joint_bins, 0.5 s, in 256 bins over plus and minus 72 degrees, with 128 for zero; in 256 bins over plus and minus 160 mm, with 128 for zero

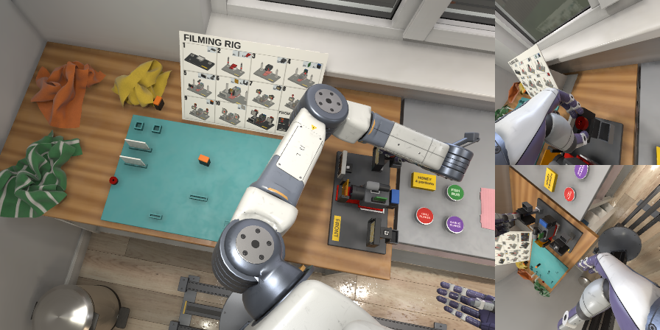R joints 39 64 -59 111 -58 65 -100, 364 -129 278, -47 88 4, 19 15 -97, 96, tips 15 -12 123, 21 106 124, 4 106 125, -13 107 122, -28 104 102. L joints 72 23 -94 81 51 -105 140, 576 183 166, 0 0 -100, -17 -98 0, 32, tips 15 -23 124, 24 -70 125, 6 -70 125, -10 -40 66, -21 -39 60. Torso joints 904. Base. Camera 38 188 1139, 21 23 -95, 74 -68 0

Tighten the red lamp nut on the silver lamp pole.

128 128 128 128 128 128 128 255 128 128 128 128 128 128 128 128 128 128 128 128 128 128 128 131 132 123 136 124 135 119 42 128 124 128 128 134 128 128 134 128 128 128 128 128 128 128 128 128 128 128
